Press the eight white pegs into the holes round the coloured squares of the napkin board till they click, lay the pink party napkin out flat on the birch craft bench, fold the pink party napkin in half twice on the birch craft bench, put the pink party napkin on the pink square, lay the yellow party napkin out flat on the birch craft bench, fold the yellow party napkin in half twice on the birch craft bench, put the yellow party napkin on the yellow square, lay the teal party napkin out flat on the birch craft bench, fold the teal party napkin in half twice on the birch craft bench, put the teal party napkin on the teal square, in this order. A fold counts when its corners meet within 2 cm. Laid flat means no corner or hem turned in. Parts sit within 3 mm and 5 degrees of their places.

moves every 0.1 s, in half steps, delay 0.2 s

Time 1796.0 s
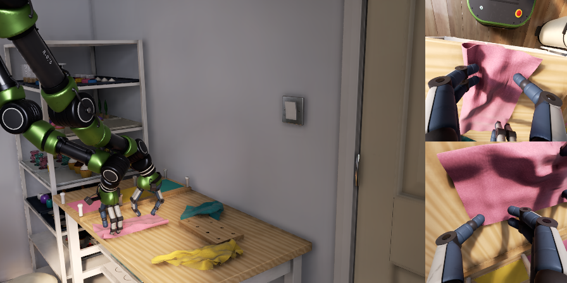C512 R435643618483598494410482461040t500471645i512528646m488528646e400538548 L408646591498600499438500578059t500539646i512463647m488463646e346547585

R495466475498500498500
R501462464501500496500 Lm500497501
R509466447502502492500
R516476432500502490500 Li500498500
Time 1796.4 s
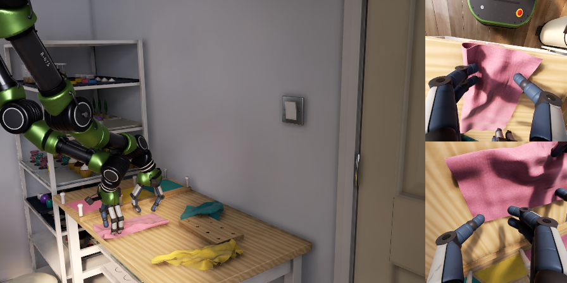C512 R436638617484598494410483461040t500471645i512528646m488528646e398540544 L409646590499600499438500578060t500539646i512462647m488462647e346547585

R519484422500502488500 Lt500499500
R494508511500500502500 L500500500500500500500
Lm500499501
L502500498
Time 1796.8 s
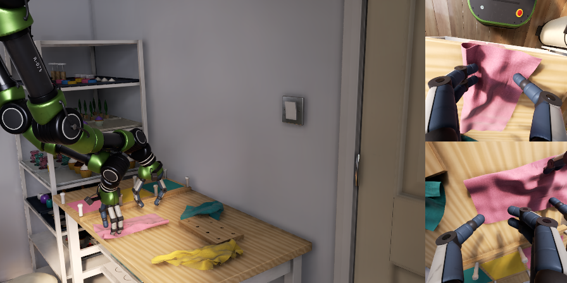C512 R440631611490599498408490461040t500471645i512528646m488528646e394546532 L409646590499600499438500578060t500539646i512461647m488461647e346547585

R481520535496500509500 Li500500499
R481520533 Li500501499m500501500
L500500500500500500500m500502500
R483516533498500508500 Lt500501500i500501500m500503500
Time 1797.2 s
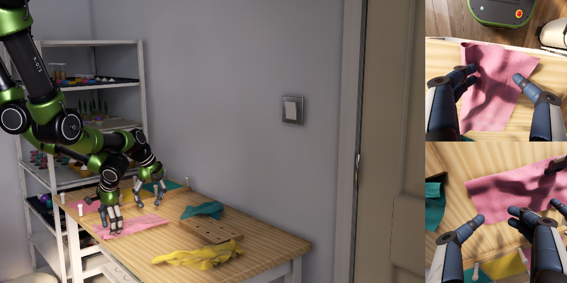C512 R440632611490599497409489461040t500471645i512528646m488528646e394547532 L408646590499600499438500578061t500538646i512461647m488459647e345548585

R483516533
Lt500502500
L500500500t500502500m500502500
Lm500502500
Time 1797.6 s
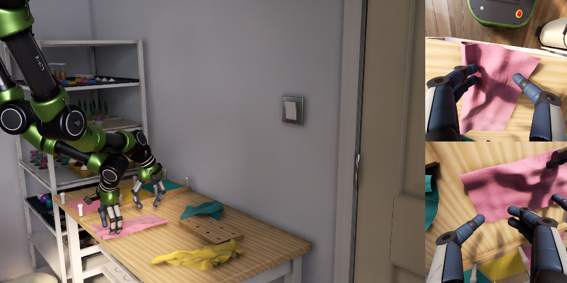C512 R438634615486599496409486461040t500471645i512528646m488528646e395545536 L408646590499600499438500578060t500538645i512462646m488461647e345548586

hold
R500496498
R504486499
R510474500
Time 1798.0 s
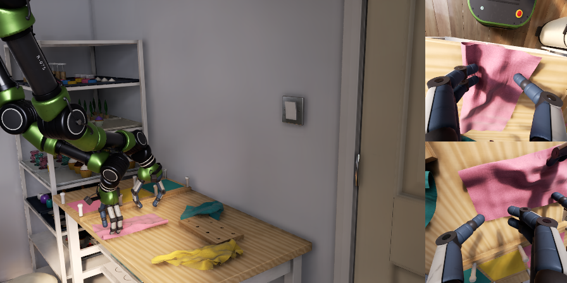C512 R437634615486599496409486461040t500471645i512528646m488528646e396544537 L408646590499600499438500578060t500540645i512462646m488462647e345548586

R516462501500498498500 Lt500499500
R520454502
R520448502
R522446502500500498500
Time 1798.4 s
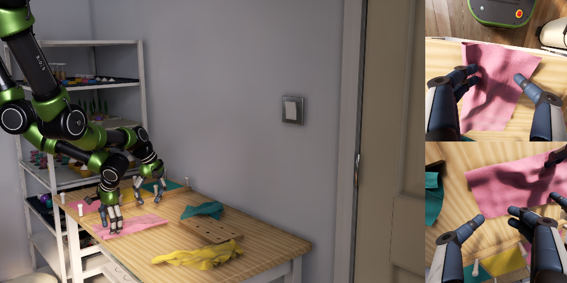C512 R439630616487599497409486461040t500471645i512528646m488528646e396545536 L408646591499600499438500578060t500540645i512462646m488463647e345547585

R522446502501500496500 Lm500500499
R522448502
R522448502
R520452502500500498500 Lm500499500
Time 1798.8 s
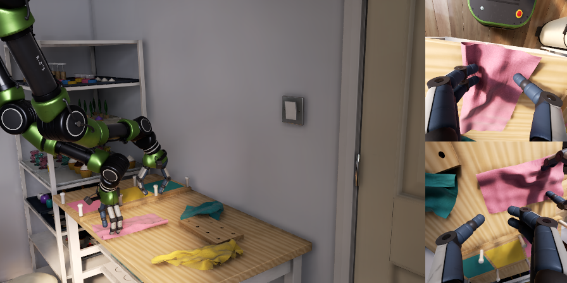C512 R443621616488599497409488460040t500471645i512528646m488528646e396545535 L408646590499600499438500578060t500539645i512462646m488463646e345547586

R516458501
R512468500500500498500
hold
hold
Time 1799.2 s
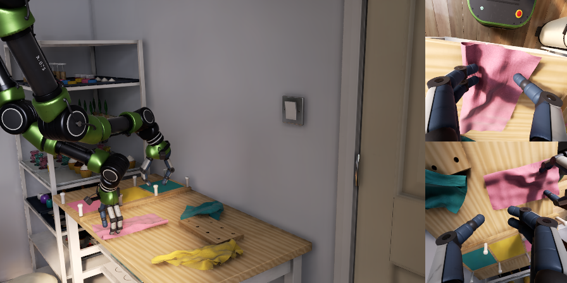C512 R447613617489599497409489460040t500471645i512528646m488528646e397545535 L408646591499600499438500578060t500539645i512462646m488462646e345547585

hold
hold
L498486500
L496472499
L485466501503508496500
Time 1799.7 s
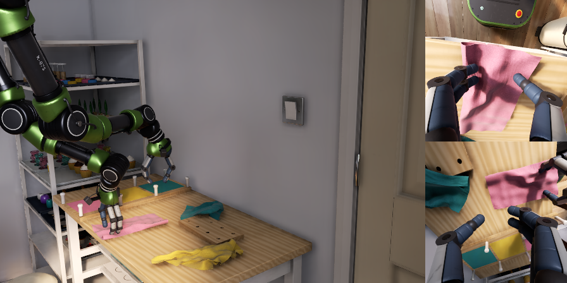C512 R448612617489599497409489460040t500471645i512528646m488528646e397545535 L408646590499600499438500578060t500539645i512462646m488462646e345547585

L471468504504516493500
L452478505506524489500
L442484505507528487500
L438490506509532485500
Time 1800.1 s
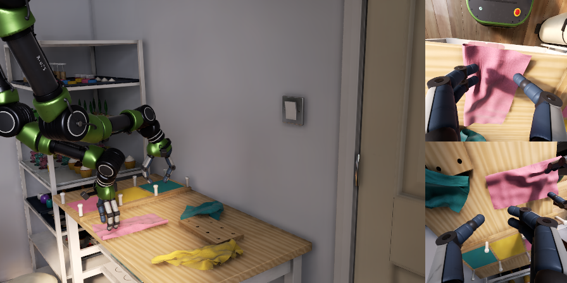C512 R448612617489599497409489460040t500471645i512528646m488528646e397545535 L406641591501600500442501582060t500539645i512462646m488462646e338550586

L435494508509532485500
L435498508507534485500
L438500506507534483500
L444506505507534483500
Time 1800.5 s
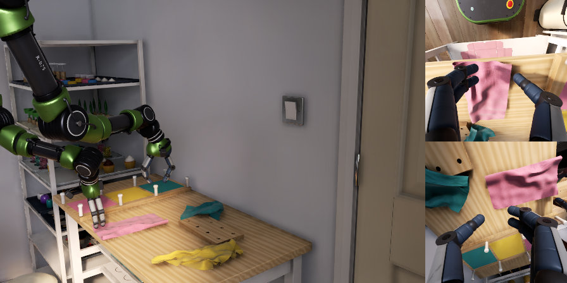C512 R447612617489599497409489460040t500471645i512528646m488528646e397545535 L396639592509599504458501591060t500539645i512462646m488462646e320553588

L451512502507532483500
L455520501507532483500
L459526500507532483500
L462530499507532483500
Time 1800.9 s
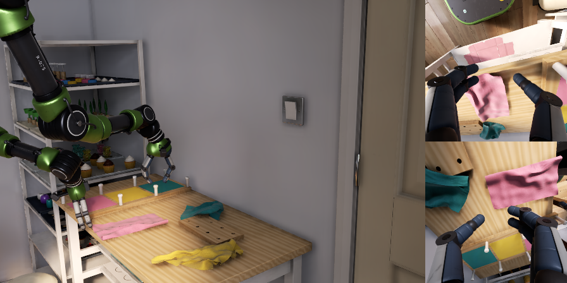C512 R447612617489599497409489460040t500471645i512528646m488528646e397545535 L387640593519598505476500597060t500539645i512462646m488462646e304553591

L466530497507532483500
L470526498507526485500
L476520497504522489500
L484512497
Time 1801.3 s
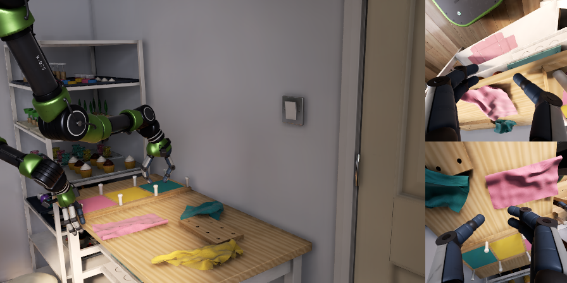C512 R447612617489599497409489460040t500471645i512528646m488528646e397545535 L381645593529595505494497600060t500539645i512462646m488462646e294551595

L492506498501506496500
hold
hold
L498498498
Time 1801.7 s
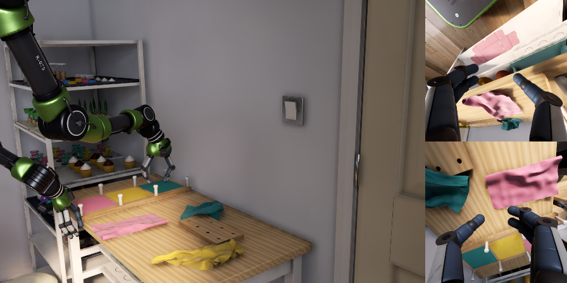C512 R447612617489599497409489460040t500471645i512528646m488528646e397545535 L379647593534594504501495600060t500539645i512462646m488462646e290550597

hold
R502498490 L500496498500502500500t500509500i500492500m500491500
R509498475500500498500 L504490501502506502500t500517500i500483500m500483500
R519498457501500496500 L510482502505510505500t500524500i500476500m500476500
R526498442501502494500 L516476501507516507500t500523500i500477500m500478500
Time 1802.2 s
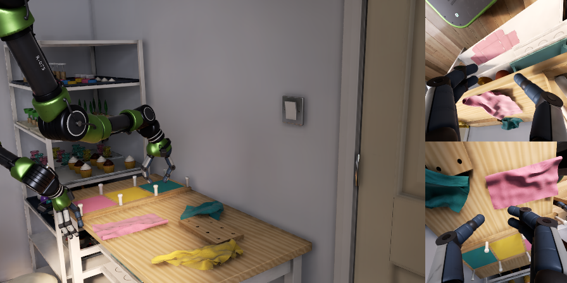C512 R448612616489599497409489460040t500471645i512528646m488528646e397545535 L379647593534594504502495600067t500543646i512459647m488458646e290550597

R532496431502502492500 L520470502508518510500m500484500
R534498423502502492500 L520468502508520512500
R536498421502502492500 L520468504508520512500i500497500m500497500
R536498421502502492500 L520468504508520512500
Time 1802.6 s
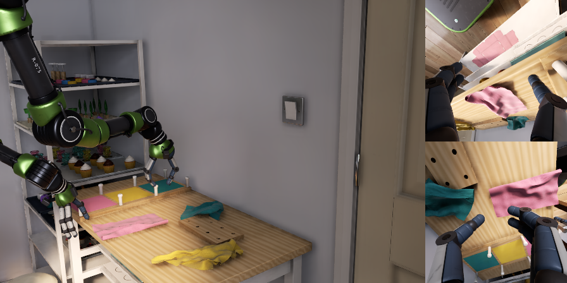C512 R452612607493600498408493461040t500471645i512528646m488528646e396547529 L381643594530595504511492599117t500568646i512434647m488433647e290550596

R534498421502502492500 L520470504508520510500
R532500421502502492500 L522470504508520510500
R525504425502502492500 L526474505506522511500
R517508434504502491500 L536476505504526511500
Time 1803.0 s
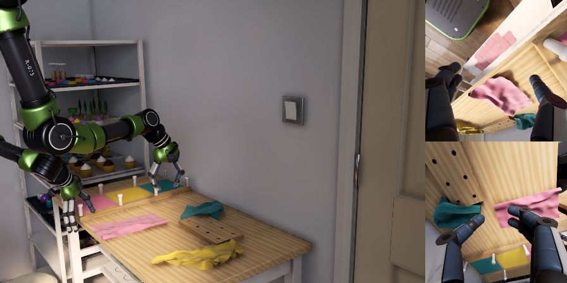C512 R459612594497600499408497462040t500471645i512528646m488528646e393550520 L385638594524597505523489597120t500569646i512432647m488432647e291551595

R509510445504502491500 L544484507504528511500
R502510449504502493500 L551492508502532511500
R497510455504500493500 L553496510502534511500
R494510458504500493500 L555496513500534510500
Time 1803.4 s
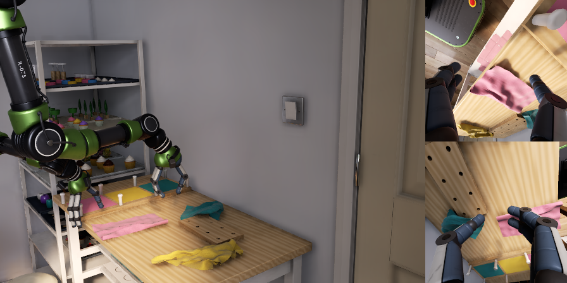C512 R462613583502600501407502463040t500471645i512528646m488528646e389552512 L391635596518598504538489592120t500569646i512432647m488432647e294551593

R492512458504500493500 L555498513500534510500
R492512458505500493500 L555498513500534510500
R494512458506500491500 L557498511500534508500
R496512458506500491500 L555498509502534511500
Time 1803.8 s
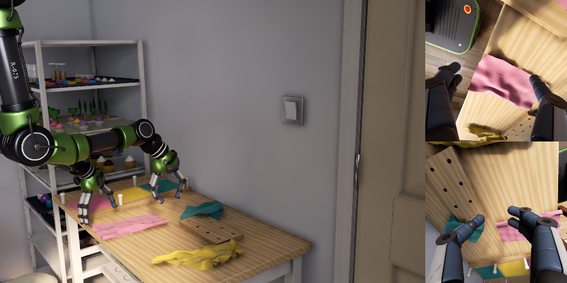C512 R462615576506600504407507463040t500471645i512528646m488528646e384553506 L400635598512599501556492582120t500569646i512432647m488432647e301552590

R496514458504500493500 L557496509502534511500
R496512458504500493500 L557496509500534510500
R494512460505500493500 L557500509500534508500
R489514461505500493500 L555504511500532508500
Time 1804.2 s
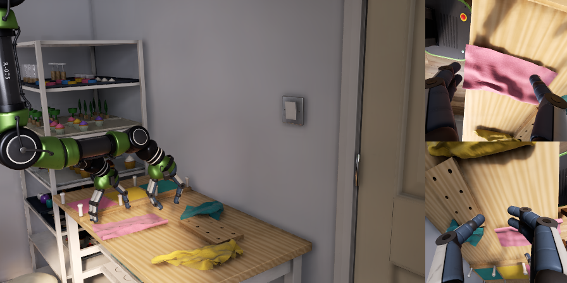C512 R461617570510599507408512463040t500471645i512528646m488528646e378553500 L409634599505600500572496569120t500569646i512432647m488432647e310553589

R480518457506500491500 L548514514500526508500
R465526452507500487500 L544524517
R456528453507500485500 L535530517500508502500
R457526461507500487500 L526530515
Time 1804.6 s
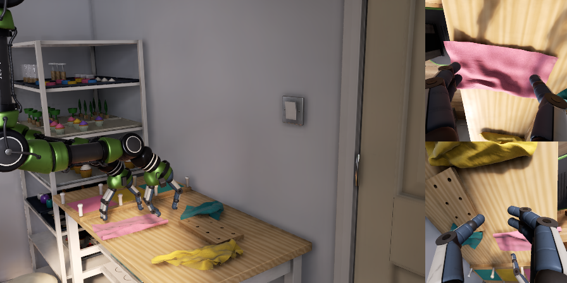C512 R460620563515598510408517464040t500471645i512528646m488528646e373553495 L418636602500600500583500556120t500569646i512432647m488432647e321553589

R467518473506500491500 L516522509
R478510486 L509512506
hold
hold
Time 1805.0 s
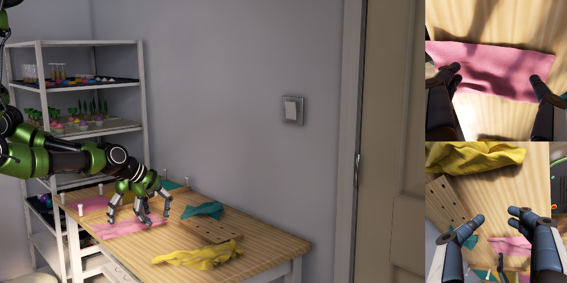C512 R453624557521597514410525465040t500471645i512528646m488528646e364551488 L423641604499600500584501554120t500569646i512432647m488432647e328552590

R498500500
hold
hold
L500502500
L502506500
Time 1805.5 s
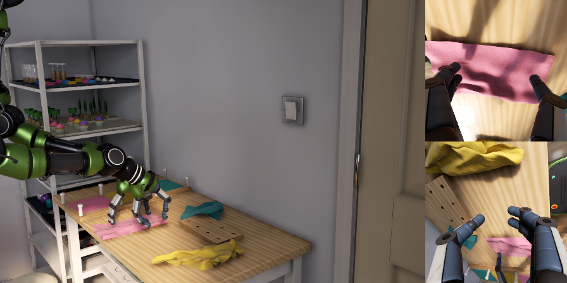C512 R453625556522597514410525465040t500471645i512528646m488528646e363551487 L423641604499600500584501554120t500569646i512432647m488432647e329552590

L502510502
L502510502
L500512502
L500512502
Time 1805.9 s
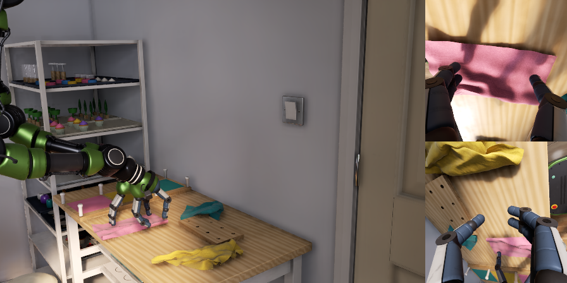C512 R453624556522597514410525465040t500471645i512528646m488528646e363551487 L424642605499600500584501554120t500569646i512432647m488432647e330552590

L500512502
L500512502
L500510500
L498508500
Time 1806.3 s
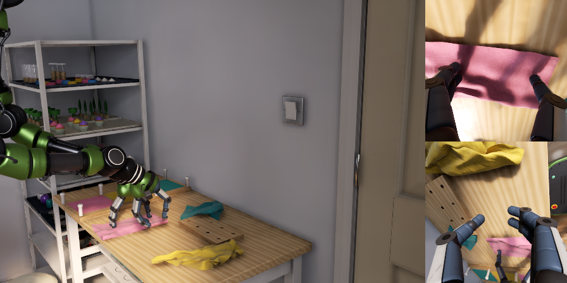C512 R453624556522597514410525465040t500471645i512528646m488528646e363551487 L424645605499600500584501554120t500569646i512432647m488432647e332551590

hold
hold
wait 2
L498500500
L500502500
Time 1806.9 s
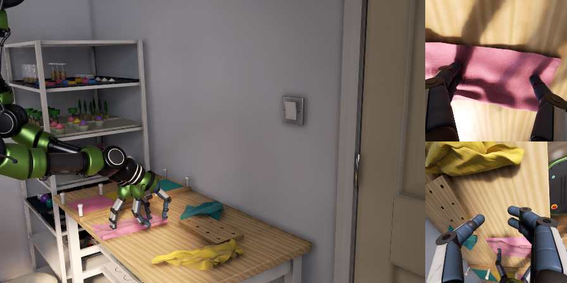C512 R453624556522597514410525465040t500471645i512528646m488528646e363551487 L424646605500600500584501554120t500569646i512432647m488432647e333551590

hold
L498504500
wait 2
Li500501500
hold
L496502497
L493502496t500500499
L489502494
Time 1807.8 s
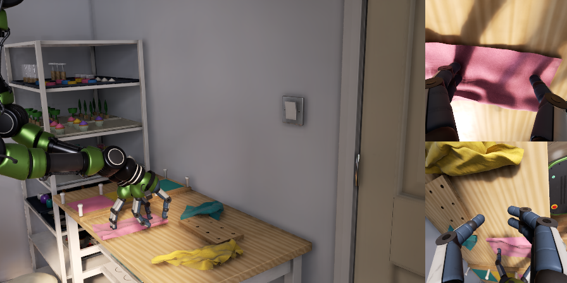C512 R453624556522597514410525465040t500471645i512528646m488528646e364551487 L424646605500600500584500554120t500569646i512431646m488432647e333551590

L485502491i500501500
L484502489t500499500
L484502489
L484502489t500499501
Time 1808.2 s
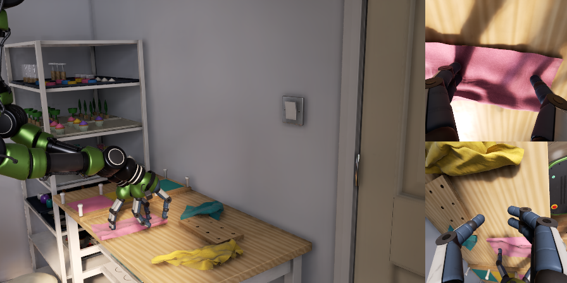C512 R453625556521597514410525465040t500471645i512528646m488528646e363551487 L423646604499600500584501554120t500570645i512433647m488432647e332551590

L484502489
L484502491
L484502491t500498501i500499500
L484502491m500501500
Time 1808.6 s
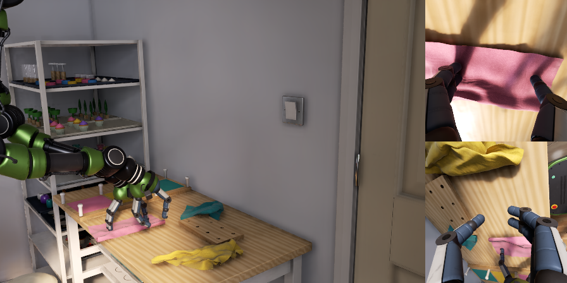C512 R453624556522597514410525465040t500471645i512528646m488528646e363551487 L421646602500600500584501554121t500570645i512433647m488432647e330552590

L482504490
L482504490t500498501
L482502488
L482502488t500497501
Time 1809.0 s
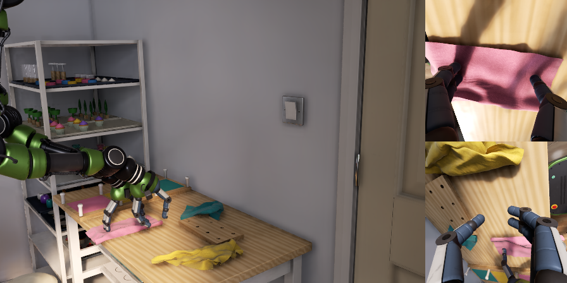C512 R453624556522597514410525465040t500471645i512528646m488528646e363551487 L419646601500600500584500554120t500570645i512432646m488433647e327552590

L482504488m500499500
L484504491
L487502493
L489502496
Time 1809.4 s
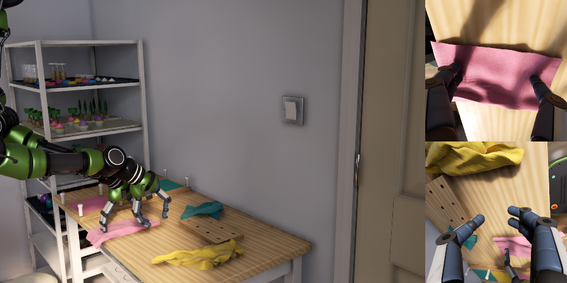C512 R453624556522597514410525465040t500471645i512528646m488528646e363551487 L417646599500600500584500554120t500569645i512432646m488433647e325552589

hold
hold
hold
hold
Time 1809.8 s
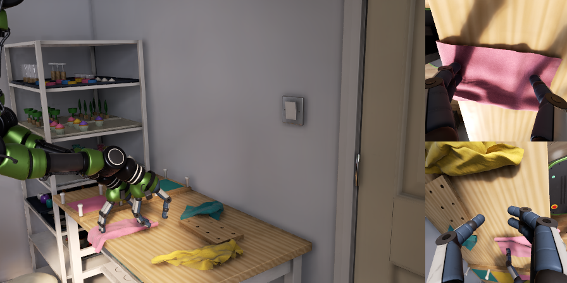C512 R453625556522597514410525465040t500471645i512528646m488528646e364551487 L416646599500600500584500554120t500569646i512432646m488432647e323553589

hold
hold
L498504500
L502502502
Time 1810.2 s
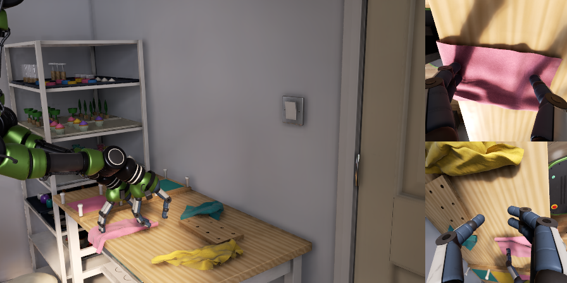C512 R453625556522597514410525465040t500471645i512528646m488528646e363551487 L416646599500600500584500554120t500569646i512432646m488432647e323553589

L505502505500498500500
L509504508i500500501
L511502508
L512502511500498500500i500501501m500501500
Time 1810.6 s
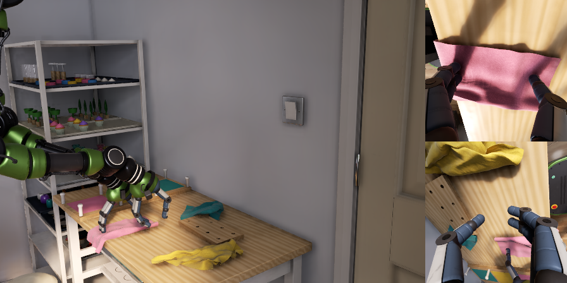C512 R453624556522597514410525465040t500471645i512528646m488528646e363551487 L417646599500600500584500554119t500568646i512431646m488431647e324553589

L512502511500496502500i500503501
L512502511t500501500
L510502510500496500500i500504501
L510502510
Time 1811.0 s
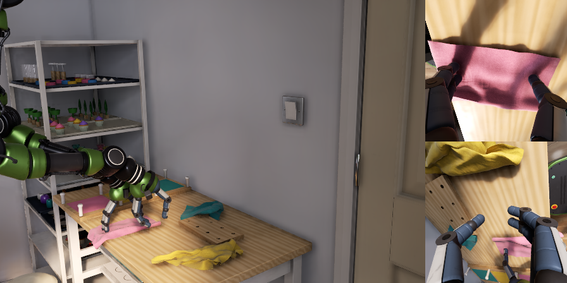C512 R453624556522597514410525465040t500471645i512528646m488528646e363551487 L419646601500600500583500555119t500567646i512430647m488432646e326552589

L512502511500498500500t500501499i500503500
L512502511i500503500
L512502511500498500500t500501499
L512502511500496500500t500501500
